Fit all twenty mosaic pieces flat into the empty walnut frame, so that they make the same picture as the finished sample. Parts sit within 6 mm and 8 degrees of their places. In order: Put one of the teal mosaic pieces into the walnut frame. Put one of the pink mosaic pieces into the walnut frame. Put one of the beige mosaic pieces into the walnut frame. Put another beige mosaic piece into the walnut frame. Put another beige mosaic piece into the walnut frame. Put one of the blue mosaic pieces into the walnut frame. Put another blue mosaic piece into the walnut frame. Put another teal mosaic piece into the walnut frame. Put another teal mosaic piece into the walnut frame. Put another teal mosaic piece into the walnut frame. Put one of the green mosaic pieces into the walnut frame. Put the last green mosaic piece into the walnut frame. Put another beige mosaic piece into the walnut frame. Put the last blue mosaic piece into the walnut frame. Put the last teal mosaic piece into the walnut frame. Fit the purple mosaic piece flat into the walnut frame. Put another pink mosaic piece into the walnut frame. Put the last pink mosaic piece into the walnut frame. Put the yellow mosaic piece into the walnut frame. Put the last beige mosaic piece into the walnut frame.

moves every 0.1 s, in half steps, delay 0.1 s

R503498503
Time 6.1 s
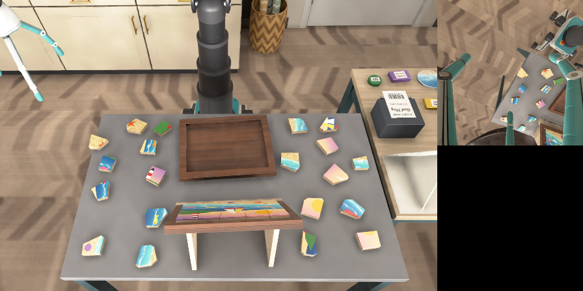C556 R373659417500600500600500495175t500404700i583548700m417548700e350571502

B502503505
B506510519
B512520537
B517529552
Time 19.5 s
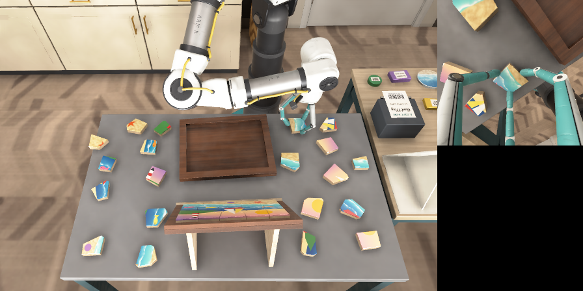C556 R563723423500600500465500594048t500470699i526515699m473515699e477660403

R487456499500506500500
R464456491500516500500
R442462483500528500500
R422470478501538501500
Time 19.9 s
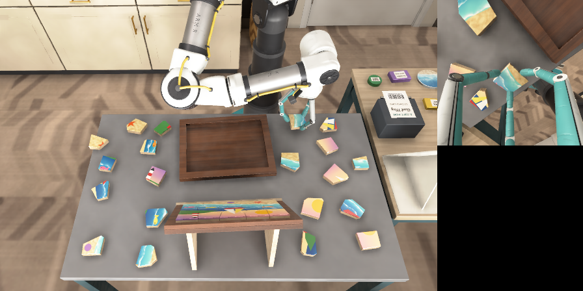C556 R558716421501600500473500596048t500470699i526515699m473515699e472656402

R416478478500542500500
R417488482500544500500i487493497m514493497
R419494489499544501500
R422496495500544503500
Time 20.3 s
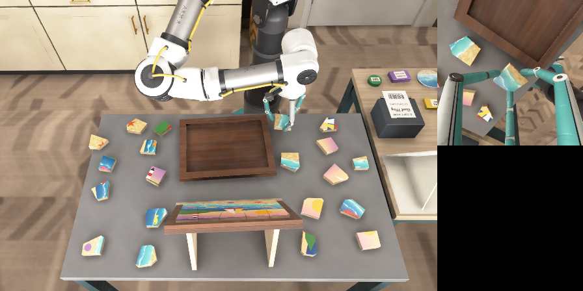C556 R545713417501600500496500600048t500470699i526515699m473515699e455648405

R425496495501544501500
R426498496500544500500
R425498498500544500500
R426498499500544500500i487494497m513493497
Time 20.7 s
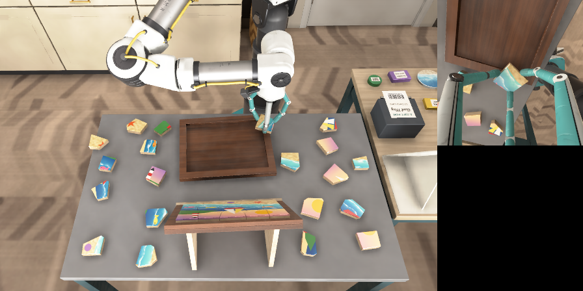C556 R531713416501600500523500597048t500470699i526515699m473516699e441636410

R428496501500544500500
R428498501500544500500
R428498501500542500500
R428498501501542501500
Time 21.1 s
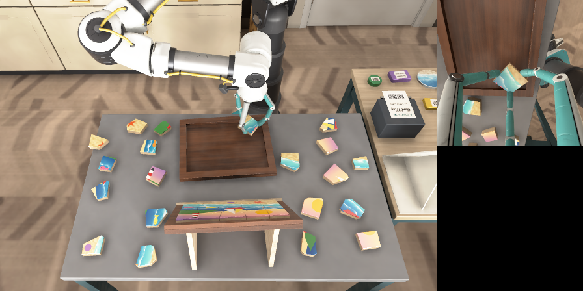C556 R516713415501600500551500586048t500471699i526515699m473516699e431618414

R426498499500542500500
R426498502500544500500
R425498503500544500500
R424498505501544501500
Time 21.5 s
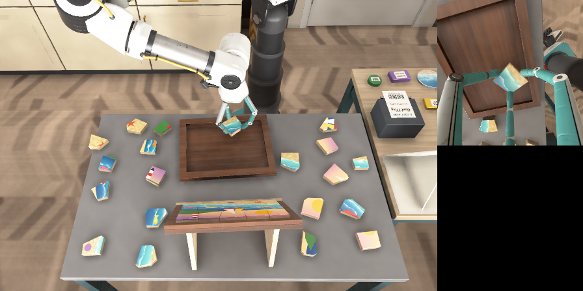C556 R503713415501600500571500570048t500471699i526515699m473516699e426597416

R421498505500544500500
R420502506500544500500
R418506511500542500500
R424514513500540500500
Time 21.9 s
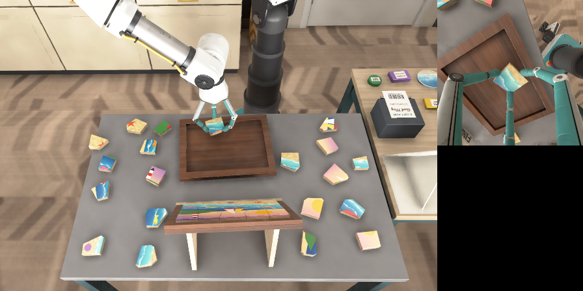C556 R491714415500600500586500551048t500471699i526515699m473516699e427578419

R431520515500534500500
R445520511500526500500
R459516511501518501500
R479508508501512501500
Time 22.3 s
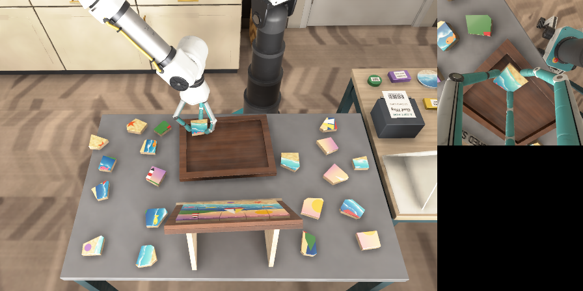C556 R479717416501600500594499533048t500471699i526515699m473516699e428571421

hold
R500498503499502501500
hold
hold
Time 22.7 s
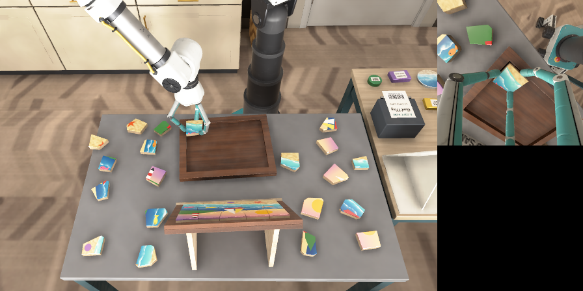C556 R477718417500600500596500530048t500471699i526515699m473516699e427571421

Rt500507499i487495497
hold
hold
R503498503
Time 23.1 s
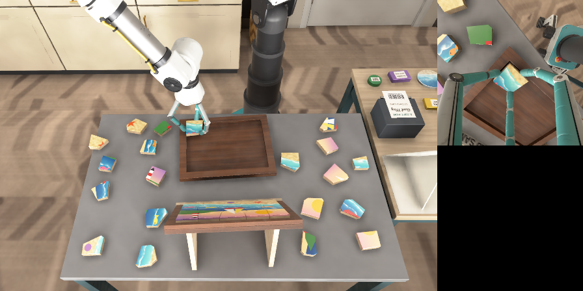C556 R477718417500600500596500530048t500470699i526516699m473515699e427571421

R504500504i488495497m513494497
hold
R503498503t500506499i489495497m512495497
hold
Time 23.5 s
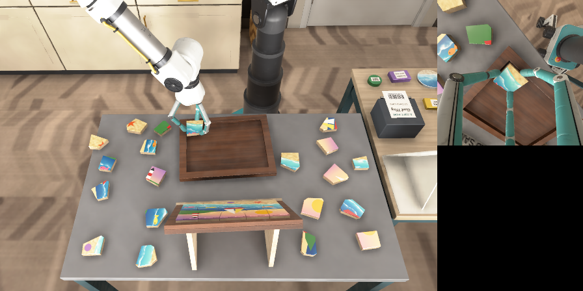C556 R477718417500600500595500530048t500470699i526516699m473516699e427572421

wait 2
R500502503500498500500
R499504501
R499508501
R500508503
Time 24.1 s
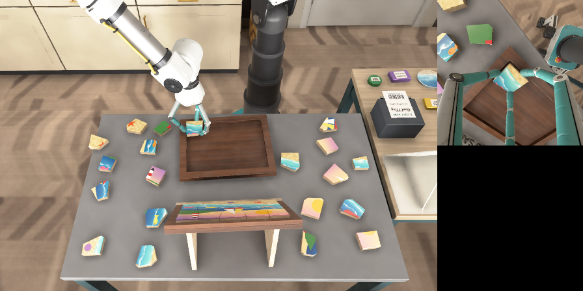C556 R477719416500600500595500530048t500470699i526516699m473516699e427572421

R500508506
R500506506
hold
hold
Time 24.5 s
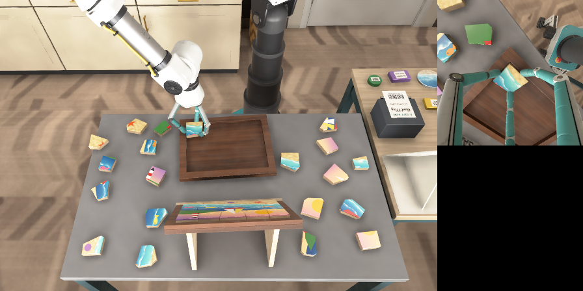C556 R477720417500600500595500530048t500470699i526516699m473516699e427574420

Rt500507499i488495498m515493496
R499500504
R497502506
R496502507i489495498m513494497
hold
Rt499505499i491495498m513495497
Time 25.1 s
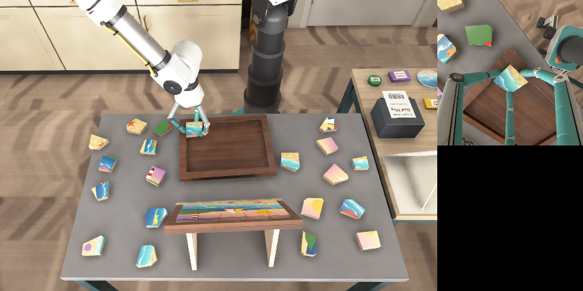C556 R476720417500600500595500530048t500471699i525516699m472516699e427573420

hold
Ri492495498m512496497
hold
Rt500503499i494496499m509497498
Rt500501500i498499500m503498500
Rt500499500i500501500m499500500
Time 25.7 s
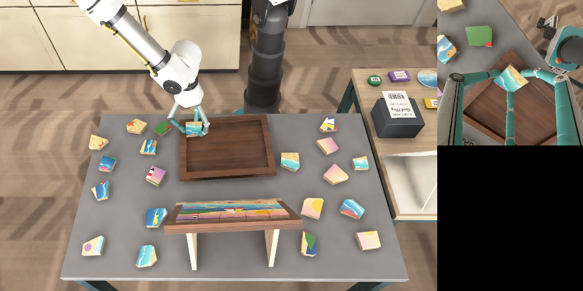C556 R476720417500600500595500530049t500471699i526516699m472516699e427573420

Rt500499500i501501500
Rt500498500i502501500m499501499
Rt500497500i503501500m499501499
Rt500493501i506503501m497502500
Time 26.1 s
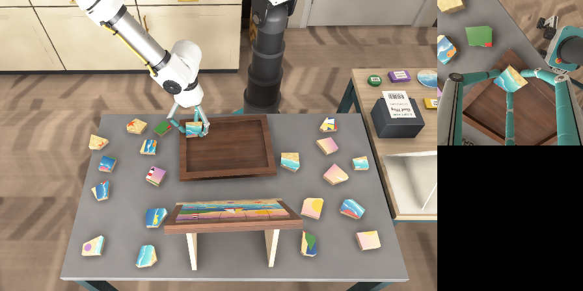C556 R476720417500600500595500530052t500470699i526517698m469518699e427573420

Rt500492501i507503501
Rt500491501i508503501m499501500
Rt500493501i507502501
Rt500494501i506501502
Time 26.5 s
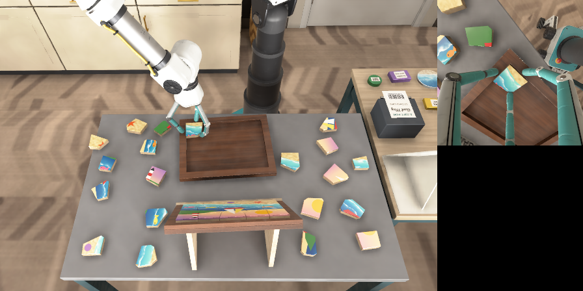C556 R476720417500600500595500530062t500463699i531519699m467519699e427573420

hold
Rt500498500i502500501
Rt500505499i496497499m505497499
Rt500511498i490494498m510494498
Rt500513498i486491497m513492497
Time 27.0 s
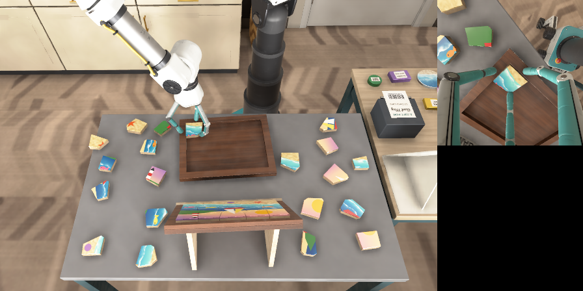C556 R476720417500600500595500530055t500465699i529517698m471517698e427573420

R501500501t500505499i493496499m507496499
R500490503t500502500i496498500
R501478501499498499500t500500501i498500501m504498500
R513466498500496500500t500496501i503502501m499501501
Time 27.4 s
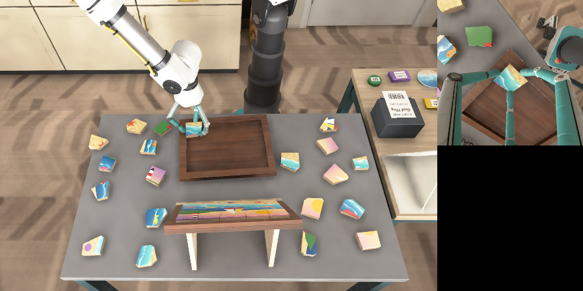C556 R476719417500600500595500531049t500470699i527515699m472516699e427572421

R531460491500492500500
R560464480500488500500t500496501m497502501
R585472471500482500500t500497500i503502500m497502500
R605484465500478500500t500497500i504502500m496502500
